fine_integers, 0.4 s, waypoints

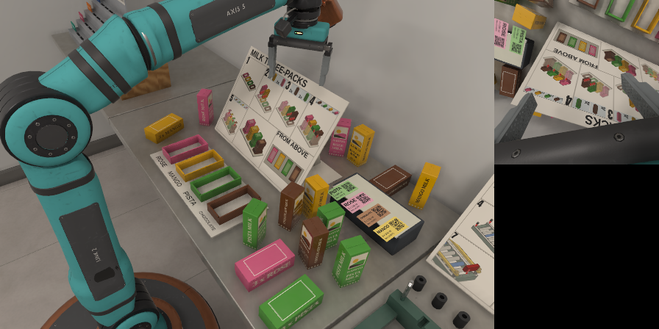R 593 26 323, 0 0 -100, -59 81 0, 110. Base. Camera 80 -555 694, 42 64 -64, 84 -54 0
59312,2633,32344,9672,-29866,15,11000,0,0,0

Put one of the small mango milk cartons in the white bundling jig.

69277,-1175,31555,17220,-26234,27,11000,12,-17,1
